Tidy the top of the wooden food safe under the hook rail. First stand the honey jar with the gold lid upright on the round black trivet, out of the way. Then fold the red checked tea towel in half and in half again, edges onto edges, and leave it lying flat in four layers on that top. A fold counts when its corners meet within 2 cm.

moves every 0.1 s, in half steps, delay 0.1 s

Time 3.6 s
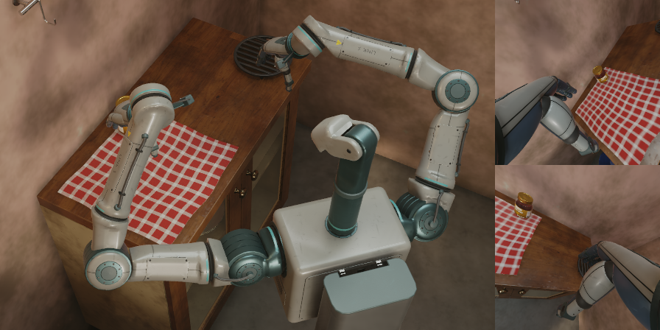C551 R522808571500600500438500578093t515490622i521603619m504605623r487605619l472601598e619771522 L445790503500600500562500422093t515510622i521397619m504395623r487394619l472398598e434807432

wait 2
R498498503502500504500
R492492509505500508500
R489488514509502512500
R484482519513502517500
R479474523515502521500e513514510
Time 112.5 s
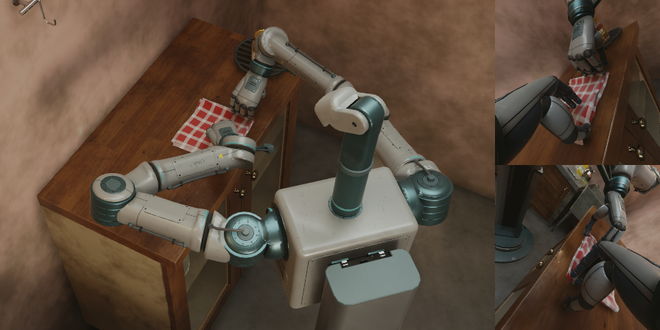C551 R507858579490599506454500411030t508501624i520550620m504542620r487549620l472565607e579815541 L492856551492596526529527408041t515484622i521427623m504428623r487427620l472421607e434797464

Rt500503500
Rt500504500
Rt499503500
Rt500502500
Rt500499500
Rt501496500 L498502499
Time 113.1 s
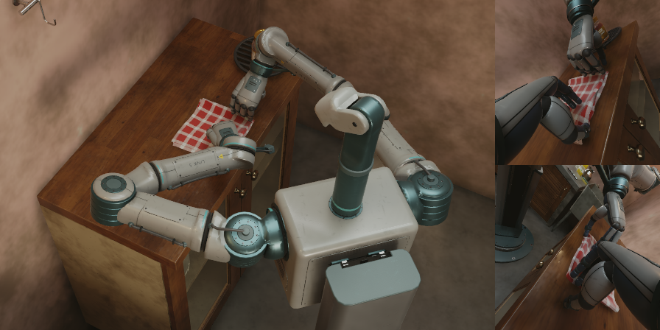C551 R507858579490599506454500411027t509504624i520550620m504542620r487549620l472565607e579815541 L492856551492596526529527408040t515483622i521427623m504428623r487427620l472421607e434797465

Rt502495500
Rt502495500 L498502496
Rt501500500 L498502496
Rt500504500 L498502496
Rt499506500 L497502493
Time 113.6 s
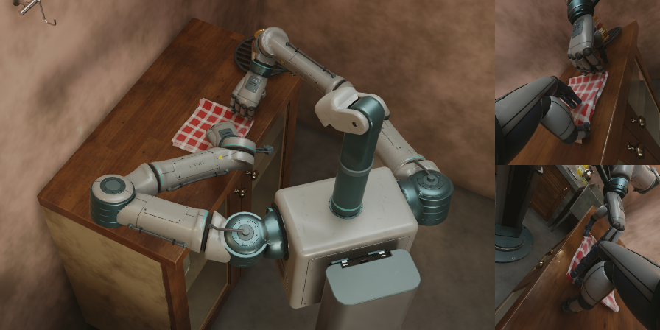C551 R507858579490599506454500411032t510499624i520550620m504542620r487549620l472565607e579815541 L492856550492596526529528408040t516482622i521427623m504428623r487427620l472421607e434797464

Rt499507499 L497502493
Rt499507499 L496502495
Rt500505499 L496502495
Rt501505499 L498502496
Rt502503499 L498502496
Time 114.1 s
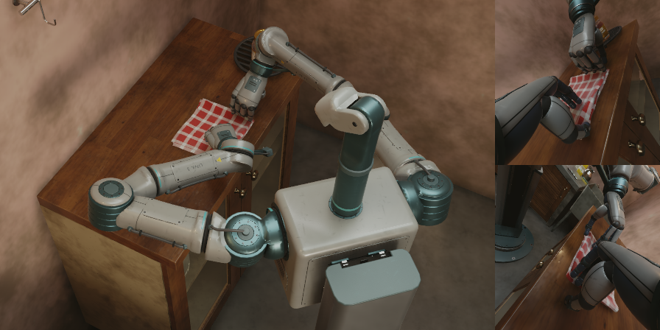C551 R507858579490599506454500411023t509509623i520550620m504542620r487549620l472565607e579815541 L491856549492596526529528408039t516481621i521427623m504428623r487427620l472421607e433798461

Rt502501499 L498502496
Rt502499500
Rt500500499
Rt499500500
hold
Rt499500500
L503496499
L505488499
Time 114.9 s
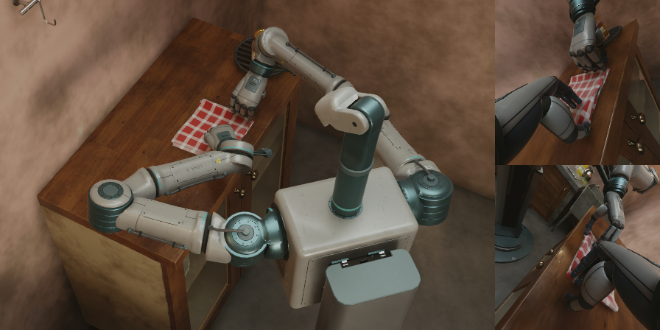C551 R507858579490599506454500411022t510510622i520551620m504542620r487549620l472565607e579815541 L491856548492596526529527408039t516481621i521427623m504428623r487427620l472421607e433798461

L507480497500502500500
L505478496498506499500
L501478494497512501500
Rt499500500 L498478492496516500500
L493480489494518499500
